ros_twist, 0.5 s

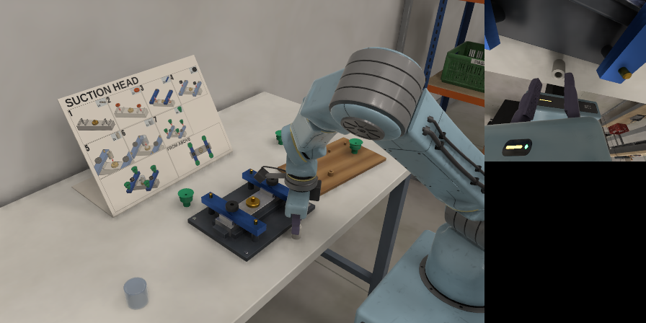R 391 116 910, 0 0 -100, 49 -87 0, 38. Base. Camera -38 772 1535, 57 -63 -53, -74 -67 0

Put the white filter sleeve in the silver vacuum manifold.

twist: {linear: {x: 0.000, y: -0.004, z: -0.042}, angular: {x: 0.00, y: 0.00, z: 0.00}}
gripper: {position: 0.038}
cmd_vel: {linear: {x: 0.000, y: 0.000}, angular: {z: 0.000}}
